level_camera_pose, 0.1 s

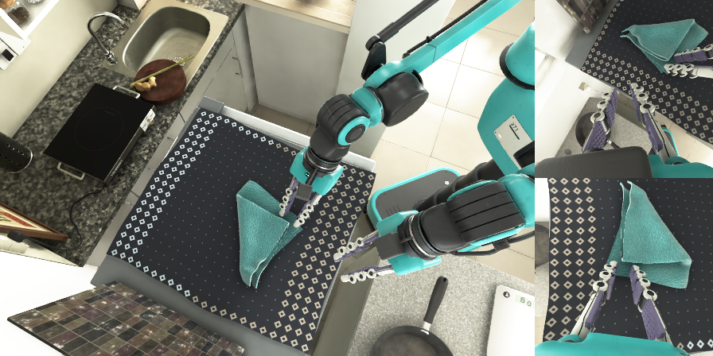R 13 709 193, -32 87 -38, -77 0 64, 26. L 109 629 73, -51 85 -14, -26 0 97, 26. Camera 2041, -6 93 36, 100 6 0
R503677298468587462423500564026 L527657268449585486474500597026

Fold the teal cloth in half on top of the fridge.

R503678298468587462423500564018
